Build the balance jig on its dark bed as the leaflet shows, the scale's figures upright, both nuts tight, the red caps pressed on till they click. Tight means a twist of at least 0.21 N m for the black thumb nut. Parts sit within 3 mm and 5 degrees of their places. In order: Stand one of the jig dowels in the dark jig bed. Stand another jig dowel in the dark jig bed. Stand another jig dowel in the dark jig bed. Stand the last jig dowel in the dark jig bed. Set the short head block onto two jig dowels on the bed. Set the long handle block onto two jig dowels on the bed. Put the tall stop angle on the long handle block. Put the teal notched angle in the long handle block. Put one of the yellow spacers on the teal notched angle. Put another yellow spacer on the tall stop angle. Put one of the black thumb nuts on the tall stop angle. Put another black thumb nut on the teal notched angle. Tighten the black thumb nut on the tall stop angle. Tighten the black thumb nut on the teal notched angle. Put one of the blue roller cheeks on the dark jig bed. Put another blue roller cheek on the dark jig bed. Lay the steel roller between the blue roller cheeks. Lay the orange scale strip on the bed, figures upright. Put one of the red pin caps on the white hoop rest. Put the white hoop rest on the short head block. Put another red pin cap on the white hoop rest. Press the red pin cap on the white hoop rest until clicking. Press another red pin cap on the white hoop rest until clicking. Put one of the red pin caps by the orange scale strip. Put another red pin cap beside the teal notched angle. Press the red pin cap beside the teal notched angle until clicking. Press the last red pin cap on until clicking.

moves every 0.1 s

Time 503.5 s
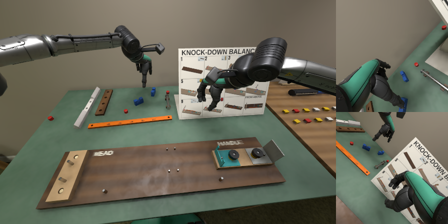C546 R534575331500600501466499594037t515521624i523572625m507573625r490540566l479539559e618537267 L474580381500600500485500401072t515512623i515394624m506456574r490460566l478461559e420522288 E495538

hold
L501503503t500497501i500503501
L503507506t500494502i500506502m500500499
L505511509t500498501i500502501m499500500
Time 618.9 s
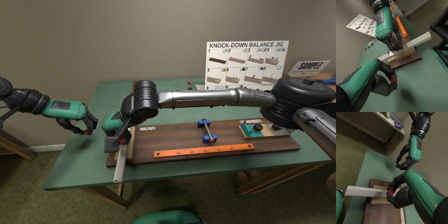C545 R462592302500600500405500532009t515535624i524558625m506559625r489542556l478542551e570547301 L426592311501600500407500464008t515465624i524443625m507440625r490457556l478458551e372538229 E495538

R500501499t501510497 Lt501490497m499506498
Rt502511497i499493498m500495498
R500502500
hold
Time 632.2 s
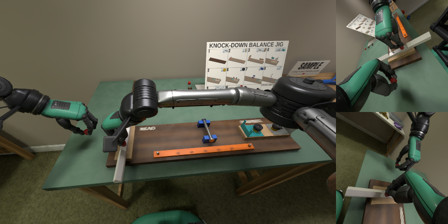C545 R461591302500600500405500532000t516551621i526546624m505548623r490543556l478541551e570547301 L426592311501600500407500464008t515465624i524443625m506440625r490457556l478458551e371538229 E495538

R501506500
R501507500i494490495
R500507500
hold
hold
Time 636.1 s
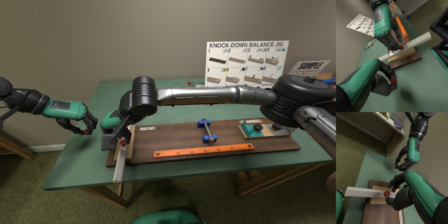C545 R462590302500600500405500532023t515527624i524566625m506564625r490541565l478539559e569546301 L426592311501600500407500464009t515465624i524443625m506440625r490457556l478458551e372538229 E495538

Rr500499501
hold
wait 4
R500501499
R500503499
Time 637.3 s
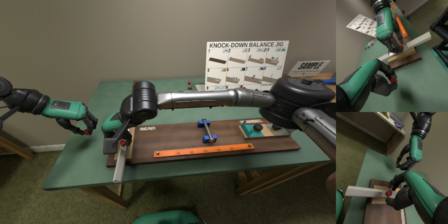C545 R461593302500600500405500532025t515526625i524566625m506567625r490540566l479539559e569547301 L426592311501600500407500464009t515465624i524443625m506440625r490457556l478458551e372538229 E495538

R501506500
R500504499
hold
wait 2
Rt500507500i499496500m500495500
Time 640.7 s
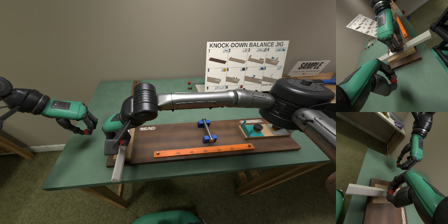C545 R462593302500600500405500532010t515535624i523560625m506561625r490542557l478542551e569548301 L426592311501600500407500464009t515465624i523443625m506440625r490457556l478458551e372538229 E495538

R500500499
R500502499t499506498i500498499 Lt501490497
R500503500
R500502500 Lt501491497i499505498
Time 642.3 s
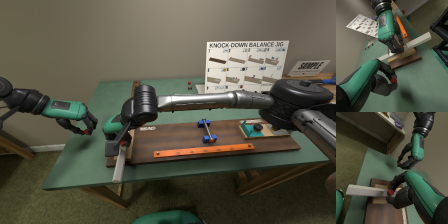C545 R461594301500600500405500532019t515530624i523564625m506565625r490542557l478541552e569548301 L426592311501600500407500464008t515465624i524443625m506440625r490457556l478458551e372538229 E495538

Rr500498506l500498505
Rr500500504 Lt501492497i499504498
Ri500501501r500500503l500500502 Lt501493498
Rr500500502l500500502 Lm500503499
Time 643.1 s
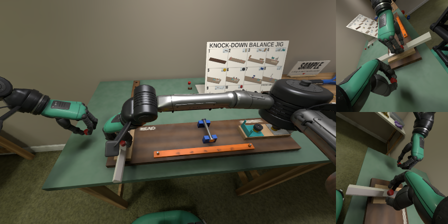C545 R461594301500600500405500532024t515527624i524567626m506567625r490540565l478539558e569548301 L426592311501600500407500464008t515465624i524443625m507440625r490457556l478458551e372538229 E495538

hold
R501495500l500500501 Lm499506497
R501489500 Lt501489497
R501484501
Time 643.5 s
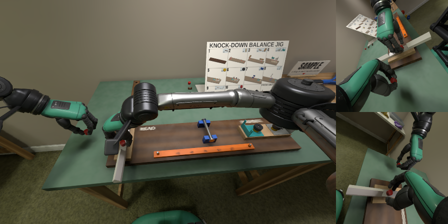C545 R462593301500600500405500532024t515527624i524567626m506567625r490540566l479539559e570547301 L426592311501600500407500464008t515465624i524443625m506440625r490457556l478458551e372538229 E495538

R502482502500501500500 Lt501490497m500505498
R508486505500502500500
R514491509500502500500
R518496511500503500500 Li499505498
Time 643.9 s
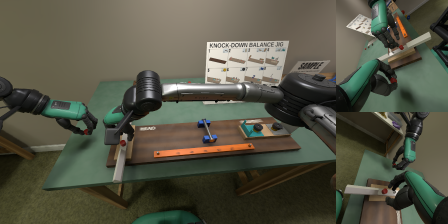C545 R464587303500600500406500534024t515527624i524567626m506567625r490540566l479539560e573544301 L426592311501600500407501464008t515465624i524443625m506440625r490457556l478458551e372538229 E495538

R519498512500503500500 Lt501490497m500504498
R519500512500503500500 Lt501491497
R519501512500503500500 Li499505499
R518500512500504500500 Lt501490497m500505498
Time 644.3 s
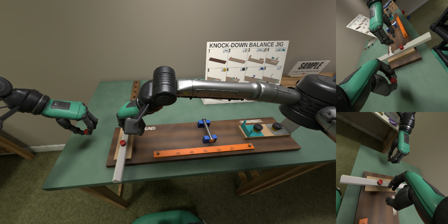C545 R473587309500600501408500538024t515527624i524567626m506567625r490540566l479539560e580544298 L426592311501600500407501464008t515465624i524443625m506440624r490457556l478458551e372538229 E495538

R518499512499504500500
R518499512499503500500
R518500513500503500500
R519500512500503500500 Lt501491497
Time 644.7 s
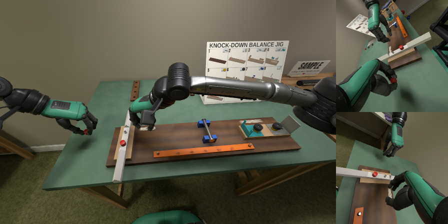C545 R479586314500600500409500542024t515527624i524567626m506567625r490540566l479539560e587544295 L426592311501600500407501464008t515465624i524443625m506440625r490457556l478458551e372538229 E495538

R519500512500503500500 Lm500504498
R519500512500503500500
R518499512500503500500 Lt501492498m500504499
R516499510500503500500
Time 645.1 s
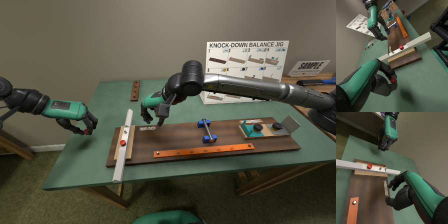C545 R487587319499600500411500546024t515527624i524567626m506567625r490540566l479539560e593544292 L426592311501600500407500464008t515465624i524443625m506440624r490457556l478458551e372538229 E495538

R514500509500503500500
R511500507
R508500506500502500500 Li499504498
R505500503 Lt501493498i499503499m500503499
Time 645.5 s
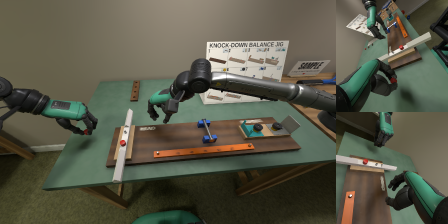C545 R493586323499600500413499550024t515527624i524567626m506567625r490540566l479539560e597544290 L426592311501600500407500464009t515466624i524443625m506440625r490457556l478458551e371538229 E495538

R502500501 Lt501494498
hold
hold
L504498500500502500500
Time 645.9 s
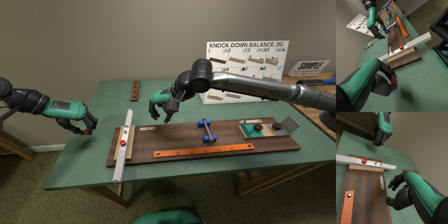C545 R493586323499600500414499550024t515527624i524567626m506567625r490540566l479539560e597544289 L426592311501600500407500464009t515466624i524443625m506440625r490457556l478458551e372538229 E495538

L509497500500503500500
L514496500500504500500t501492498i499504498
L517495500500505500500e502496512
L519494501500506500500m500504498
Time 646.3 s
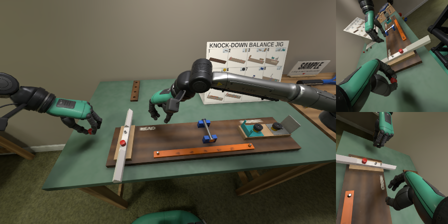C545 R493587323499600500414499550024t515527624i524567626m506567625r490540566l479539560e597544289 L432591311501600500405500470009t515465624i524443625m506440625r490457556l478458551e372538232 E495538

L520494501500507500500t501492498
L520495500500507500500t501491498i499505499m500505498
L520494501500506500500t501490497
L520494501500506500500
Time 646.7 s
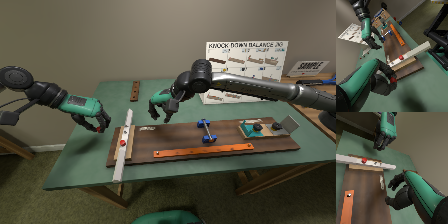C545 R493587323499600500414499550024t515527624i524567626m506567625r490540566l479539560e597544290 L440589312500600500402500479009t515465624i524443625m506440625r490457556l478458551e373537239 E495538

L520494501500506500500t501492497m500504498
L519495501500505500500t501493498i499504498m500503498
L519497501500504500500t501494499m500503499
L520499501t501494498i499503499
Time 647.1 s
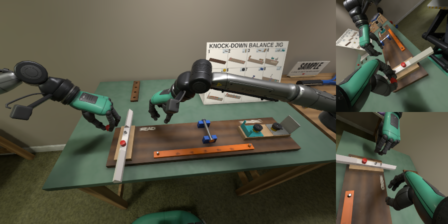C545 R493587323499600500414499550024t515527624i524567626m506567625r490540566l479539560e597544290 L448587313500600500401500487009t515466624i524443625m507440625r490457556l478458551e375537245 E495538

L520500501t501491498i499504499m500504499e505497513
L520501502e505496512
L519501501t501493498
L516504501501500499500
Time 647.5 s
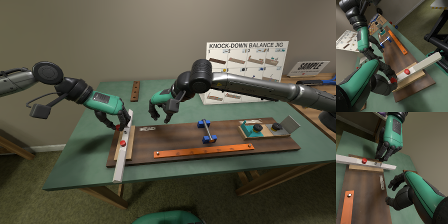C545 R493587323499600500414499550024t515527624i524567626m506567625r490540566l479539560e597544289 L457588314500600500401500487009t515465624i524443625m507440625r490457556l478458551e378537251 E495538

L511508500t501495498i499503499m499503499
L506509500t501496499r500500501l501500501
L502508500i499502499m500502499l501501501
Lt501494498i499503499m500503498
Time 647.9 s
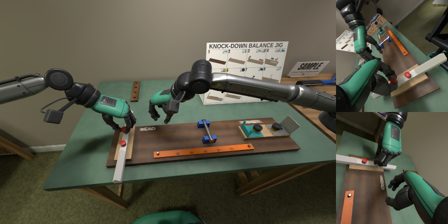C545 R493587323499600500414499550024t515527624i524567626m506567625r490540566l479539560e597544290 L460591314500600500401500487010t515466624i523443625m506440625r490457557l478458552e379538253 E495538

L500501500t501493498
Lt501492498r500500499l500500499
Lt501491497i499505498m500504498l500499499
Lt501489497i499506498
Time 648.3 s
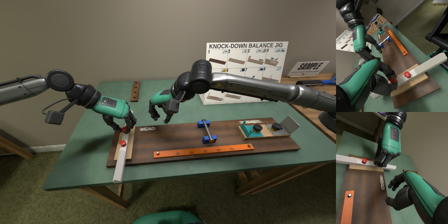C545 R493587323499600500414499550024t515527624i524567626m506567625r490540566l479539560e597544290 L460592314501600500401501487009t516465624i523442625m506440624r490457557l478459551e379538253 E495538

hold
L499501500m500505498
hold
L500501500
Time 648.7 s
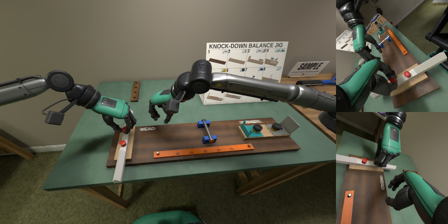C545 R493587323499600500414499550024t515527624i524567626m506567625r490540566l479539560e597544290 L460592314501600500401501487008t516465624i524443625m506440624r490457556l478458551e379538253 E495538

L500502500t500491497m500504499r500499499
Li499505498
L500502500t500492497
hold
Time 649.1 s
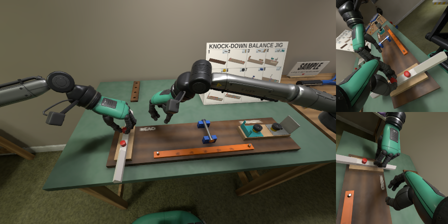C545 R493587323499600500414499550024t515527624i524567626m506567625r490540566l479539560e597544290 L460593314501600500401501487008t515465624i524443625m506440625r490457556l478458551e379538253 E495538

L500502499t501492498i499504499
L500502500t502490497i499505499m500505498
Lt502489497
Lt501490497i499506498
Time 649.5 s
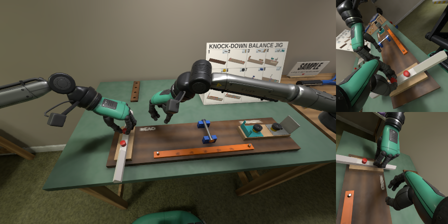C545 R493587323499600500414499550024t515527624i524567626m506567625r490540566l479539560e597544290 L460594314501600500401501487008t515465624i524443625m506440625r490457556l478458551e379539253 E495538

Lt501491497i499505498
Lt501492498
Lt501493498
Li499504499m500504499
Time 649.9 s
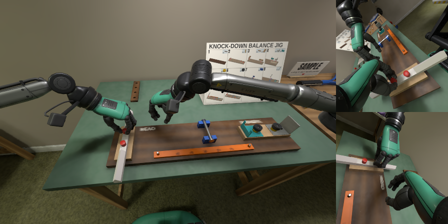C545 R493587323499600500414499550024t515527624i524567626m506567625r490540566l479539560e597544290 L460594314501600500401501487009t515465624i524443625m506440625r490457556l478458551e379539253 E495538

hold
L500501499
L500503499t501493498m500503498
L500503500t501494498i499503498
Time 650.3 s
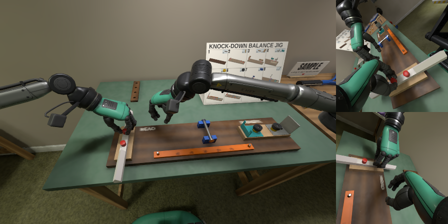C545 R493587323499600500414499550024t515527624i524567626m506567625r490540566l479539560e597544290 L460594314501600500401501487009t515465624i524443626m506440625r490457556l478458551e379539253 E495538

L500503500i499503499m500503499
Lr500501501
Lt501491498i499505499m500504499
Lt501490497i499506498m500505498
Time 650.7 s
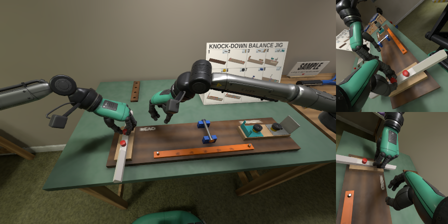C545 R493587323499600500414499550024t515527624i524567626m506567625r490540566l479539560e597544290 L460595314501600500401501487009t515466624i523443625m506440625r490457556l478458551e379539253 E495538

Li499505498r500500499
Lt501493498i499503499m500503499
Lt500498500i500501500m500501500r500499500
Lt500501500i500499500m500499500r500500501
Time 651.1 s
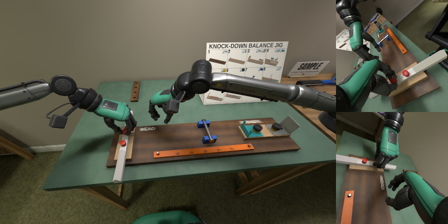C545 R493587323499600500414499550024t515527624i524567626m506567625r490540566l479539560e597544290 L460595314501600500401501487009t515466624i524443625m506440625r490457556l478458551e379539253 E495538

Lt500501500i500499500m500498500
Lt500502500i500498500m500498500
Lt500502500i500497500m500497500
Lt500505500i500493500m500495500r500501501l500501501
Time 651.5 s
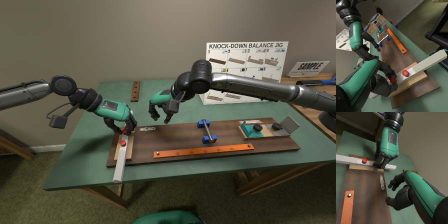C545 R493587323499600500414499550024t515527624i524567626m506567625r490540566l479539560e597544290 L460595314501600500401501487013t515468624i524441625m506438625r490457557l478458551e379539253 E495538

Li500493500r500500503l500500503
Lt500503500i500495500m500498500r500500504l501502505
Lr500501503l500501503
Lr500501502l501502505
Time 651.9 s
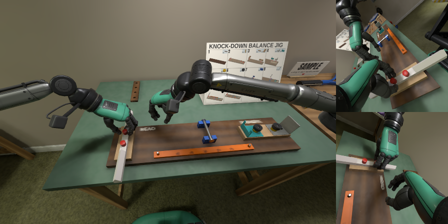C545 R493587323499600500414499550024t515527624i524567626m506567625r490540566l479539560e597544290 L460595314501600500401501487023t515472624i524434625m506434625r490458560l478460555e379539253 E495538

Lr500500502
Lr500500502l501501503
Ll500500502
Lr500500502
hold
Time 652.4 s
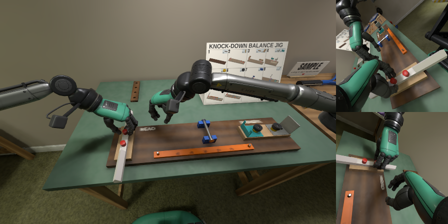C545 R493587323499600500414499550024t515527624i524567626m506567625r490540566l479539560e597544290 L460595314501600500401501487023t515472624i524434625m506434625r490459564l479461560e379539253 E495538

Lr500500502
hold
L500498500r500501501
L500495500
L500493500500500501500r500501501
L500491500m500499500
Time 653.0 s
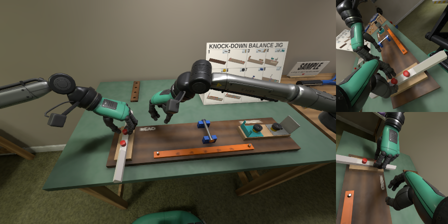C545 R493587323499600500414499550024t515527624i524567626m506567625r490540566l479539560e597544290 L460593314500600500401500487023t515472624i524434625m506434625r490459566l479461560e379539253 E495538

L501491500t501495499i500502500m500501500r500500499l500500499
L501491500t500498500r499500500l501500500
L500495501t500496500i500505500m500504500
L499498501t500497500i500505500m500504500r500500501
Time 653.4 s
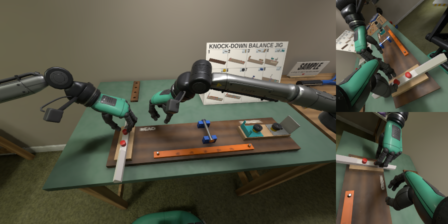C545 R493587323499600500414499550024t515527624i524567626m506567625r490540566l479539560e597544290 L460590314500600500401500487018t515470624i524436625m506436625r490460566l479461560e379538253 E495538

Lt500496500i500505500m500504500
Lt500496500i500504500m500504500
Li500505500m500504500
L499500501t500497500i500505500m500504500
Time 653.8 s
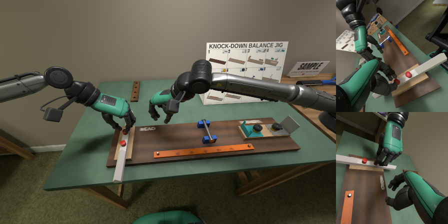C545 R493587323499600500414499550024t515527624i524567626m506567625r490540566l479539560e597544290 L460590314500600500401500487008t515465624i524442626m506441625r490460566l479461560e379538253 E495538

Lt500496500i500506500m500504500
Lt500496500i500506499m500504500
Lt500496500m500504500
Lt500496500i500502500m500505500
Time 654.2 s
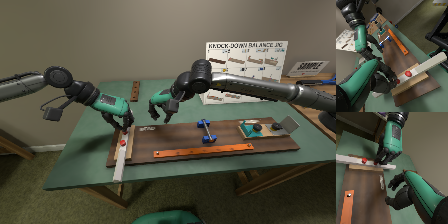C545 R493587323499600500414499550024t515527624i524567626m506567625r490540566l479539560e597544290 L459590315500600500401500487000t515461624i524449625m506446625r490460566l479461560e379538253 E495538

Lt500496500
Lt500493498i499503499m500503499r500500499l500500499
Lt502482493i497509496m499508496r500500497l500500498
Lt503473487i496514494m499513493l500500497
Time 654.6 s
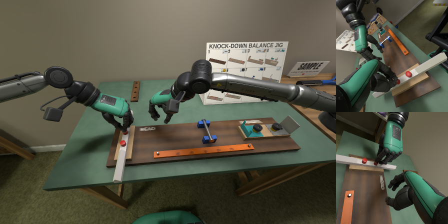C545 R493587323499600500414499550024t515527624i524567626m506567625r490540566l479539560e597544290 L459590315500600500401500487000t515458624i524450625m506449625r490460566l479461559e379538253 E495538

Lt504471485i496515493m499513492r500500497
Lt504473486m500512493r500500497l501500497
Lt504479488m502507495r500500497
Lt505479488i499517492m501508495r500500497l501499498
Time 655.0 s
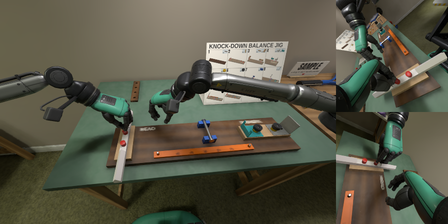C545 R493587323499600500414499550024t515527624i524567626m506567625r490540566l479539560e597544290 L459590315500600500401500487000t515451622i519445626m505453623r490460561l479461556e379538253 E495538

Lr500500497l500500498
Ll500500498
Lt501478488i494517492r500499497l500500498
Li493515493l500499498
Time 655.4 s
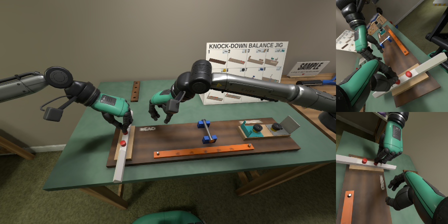C545 R493587323499600500414499550024t515527624i524567626m506567625r490540566l479539560e597544290 L459590315500600500401500487000t518451622i526449625m507454622r491460558l479460553e379538253 E495538

hold
L500500500r499499499l500499499
L500501500i495518492r499499499l500499499
L500502500r499499499
L500503500r500498499l500499499
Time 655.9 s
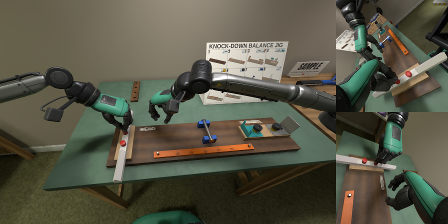C545 R493587323499600500414499550024t515527624i524567626m506567625r490540566l479539560e597544290 L459591315500600500401500487000t518451622i525448626m507454622r490458556l478459551e379538253 E495538

L500503500
L500503500
L499504500
L499506500
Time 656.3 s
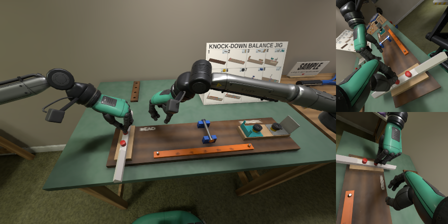C545 R493587323499600500414499550024t515527624i524567626m506567625r490540566l479539560e597544290 L459592315500600500401500487000t518451622i525448626m507454622r490457556l478458551e379538253 E495538

L499506501
L499507501
L498509501i494516493
L498510501
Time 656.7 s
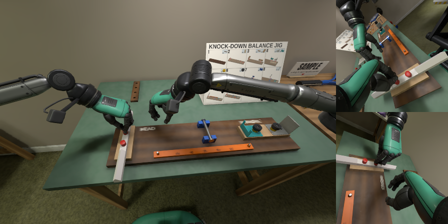C545 R493587323499600500414499550024t515527624i524567626m506567625r490540566l479539560e597544290 L459592315500600500401500487000t518450621i526448626m507454622r490457556l478458551e379539254 E495538

L499510500
L500511500i492514494
Lt501480489i492513494
L500512500i492516493
